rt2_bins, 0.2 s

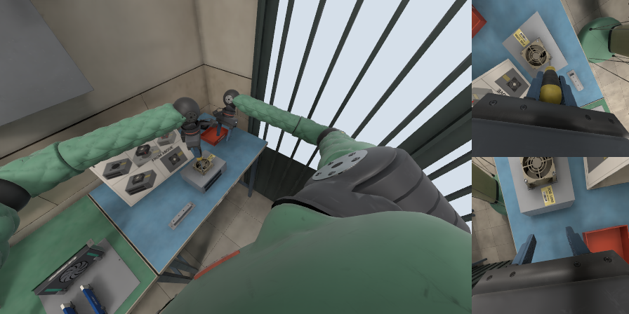R 684 -402 163, -12 41 -91, 96 28 0, 60. L 585 -206 256, 0 -1 -100, -86 51 0, 29. Base. Head -38 50. Camera 125 -54 773, 50 -39 -77, -62 -79 0

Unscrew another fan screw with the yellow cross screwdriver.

0 128 128 128 128 128 128 117 129 127 127 128 129 185 255 128 128 128 128 128
